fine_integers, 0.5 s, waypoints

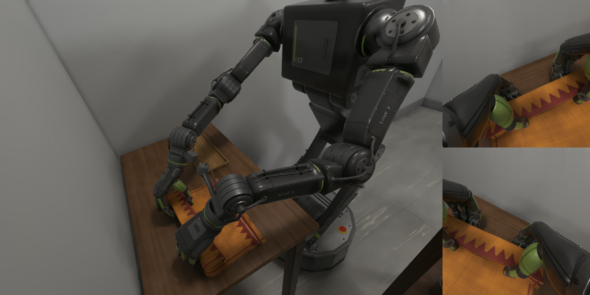R 660 58 36, -3 31 -95, 100 8 -1, 45, tips 15 1 124, 21 61 126, 4 61 125, -13 60 123, -28 90 109. L 650 179 37, 2 -31 -95, -100 -8 1, 44, tips 15 -3 124, 21 -62 126, 4 -62 126, -13 -61 122, -27 -62 109. Base. Camera 652 504 549, -29 -75 -60, -88 45 -14
66024,5787,3557,-19667,-21194,-3063,4459,1527,131,12412,2135,6059,12593,360,6121,12500,-1320,5985,12293,-2802,9046,10881,65045,17933,3686,21340,-19703,3272,4384,1516,-311,12416,2139,-6204,12557,396,-6185,12626,-1272,-6132,12221,-2745,-6210,10950,0,0,0

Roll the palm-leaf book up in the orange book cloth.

66789,5779,2766,-19716,-21188,-3077,2994,1589,1944,12415,2038,5181,12323,375,5883,12408,-1240,5482,12174,-2739,9058,10890,65798,18024,2968,21385,-19640,3250,2937,1608,-2421,12314,2091,-5450,12332,425,-5505,12385,-1214,-5766,12085,-2753,-5968,10914,3,1,0
